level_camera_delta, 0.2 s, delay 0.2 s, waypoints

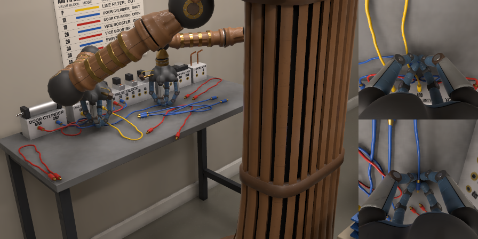R -99 748 1936, 0 100 0, 19 0 98, 21, tips 0 -18 178, 20 0 178, 0 22 178, -21 0 178. L -364 733 1695, 0 100 0, -4 0 -100, 2, tips 0 12 178, 12 -1 179, -3 -9 178, -11 2 180. Base. Camera 766, -2 40 92, 100 4 0

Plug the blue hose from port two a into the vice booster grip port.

R499503500500499500495t500507501i494500501m500502500r498500500 L501500500501501501498t500473481i460501469m503537469r542498467 B500500499
